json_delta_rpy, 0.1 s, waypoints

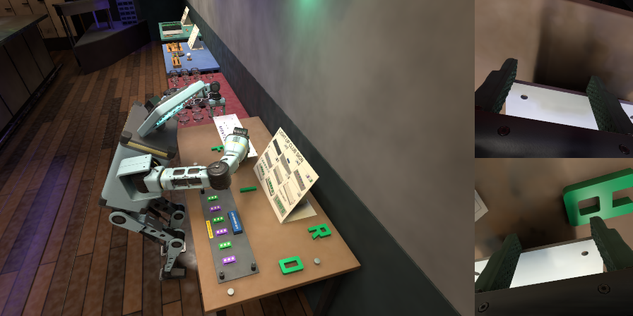R 522 4 87, -3 22 -97, -99 -12 1, 74. L 455 542 86, 3 -22 -97, 99 12 0, 75. Base. Camera 371 -1143 1018, 10 78 -62, 99 -14 -2

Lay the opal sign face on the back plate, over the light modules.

{"right": {"position": {"x": -36.1, "y": -47.2, "z": 11.4}, "rotation": {"roll": 1.8, "pitch": 0.1, "yaw": 0.9}}, "left": {"position": {"x": -30.6, "y": -68.2, "z": 10.0}, "rotation": {"roll": -1.7, "pitch": -0.2, "yaw": -1.0}}, "base": {"forward": 0.3, "left": -0.1, "turn_left": 0.0}}
